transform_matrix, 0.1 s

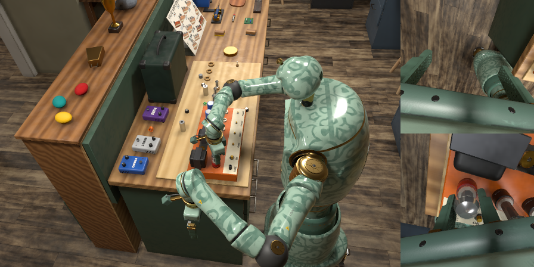R 438 35 915, 0 0 -100, 48 -87 0, 35. L 440 400 1042, 0 0 -100, 0 -100 0, 110. Base. Camera 245 950 2079, 18 -66 -73, -98 -18 -8
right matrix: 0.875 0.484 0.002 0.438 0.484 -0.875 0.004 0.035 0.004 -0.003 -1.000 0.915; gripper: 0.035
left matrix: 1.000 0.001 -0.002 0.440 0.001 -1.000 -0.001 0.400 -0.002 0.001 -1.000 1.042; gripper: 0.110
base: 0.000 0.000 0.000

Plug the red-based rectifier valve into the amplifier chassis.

right matrix: 0.875 0.483 -0.001 0.439 0.483 -0.875 0.002 0.035 0.001 -0.003 -1.000 0.918; gripper: 0.024
left matrix: 1.000 0.001 -0.001 0.440 0.001 -1.000 0.000 0.400 -0.001 0.000 -1.000 1.043
